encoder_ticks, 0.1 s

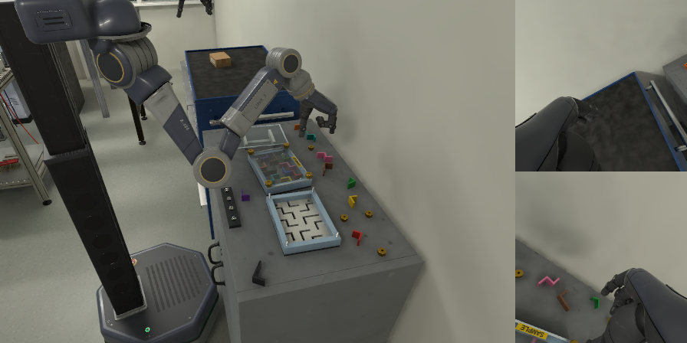R joints 46 42 -40 101 20 -96 19, 531 -322 174, -1 0 -100, 97 -26 -1, 49, tips 15 3 126, 15 92 125, 6 43 75, -10 40 66, -21 39 60. L joints 79 94 -46 114 90 -98 34, 399 311 383, 0 0 -100, -100 0 0, 96, tips 15 12 123, 21 -106 124, 4 -106 125, -13 -107 122, -28 -104 102. Torso joints 689. Base. Camera 17 -979 643, 36 72 -60, 90 -44 0
2576,2530,1588,3196,2278,959,2266,49,15,3,126,15,92,125,6,43,75,-10,40,66,-21,39,60,2952,3114,1524,3341,3071,929,2436,96,15,12,123,21,-106,124,4,-106,125,-13,-107,122,-28,-104,102,689,0,0,2048

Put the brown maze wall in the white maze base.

2536,2504,1569,3154,2188,998,2354,42,15,6,124,15,80,125,6,44,75,-10,40,67,-21,39,60,2952,3114,1524,3341,3072,929,2436,96,15,12,123,21,-106,124,4,-106,125,-13,-107,122,-28,-104,102,689,0,0,2048
